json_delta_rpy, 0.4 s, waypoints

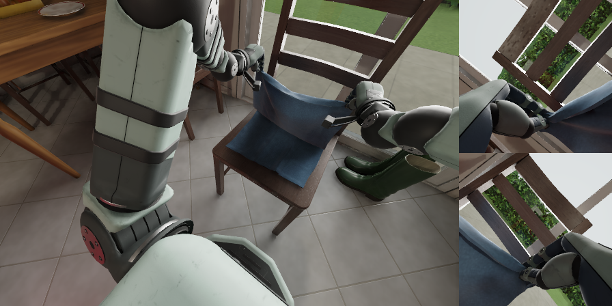R 628 5 732, 59 16 -79, 76 22 61, 0, tips 15 32 105, 18 44 106, 3 40 107, -10 38 103. L 634 300 734, 61 2 -79, -79 -1 -61, 0, tips 11 -32 105, 18 -44 106, 2 -43 107, -11 -39 103. Camera 112 43 1050, 46 34 -82, 59 -81 0

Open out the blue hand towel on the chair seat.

{"right": {"position": {"x": 46.1, "y": 0.1, "z": 86.5}, "rotation": {"roll": 3.0, "pitch": -9.6, "yaw": 0.1}, "thumb": {"thumb_x": 4.0, "thumb_y": 41.5, "thumb_z": -26.2}, "index": {"index_x": -4.0, "index_y": -26.0, "index_z": -14.3}, "middle": {"middle_x": 1.9, "middle_y": -14.5, "middle_z": -9.4}, "ring": {"ring_x": 0.0, "ring_y": 0.6, "ring_z": -0.1}}, "left": {"position": {"x": 39.8, "y": 0.4, "z": 88.2}, "rotation": {"roll": 0.0, "pitch": -10.1, "yaw": 0.0}, "thumb": {"thumb_x": 7.3, "thumb_y": -39.3, "thumb_z": -24.1}, "index": {"index_x": -2.9, "index_y": 24.9, "index_z": -13.4}, "middle": {"middle_x": 2.7, "middle_y": 15.0, "middle_z": -8.8}, "ring": {"ring_x": 0.1, "ring_y": 0.4, "ring_z": -0.2}}}
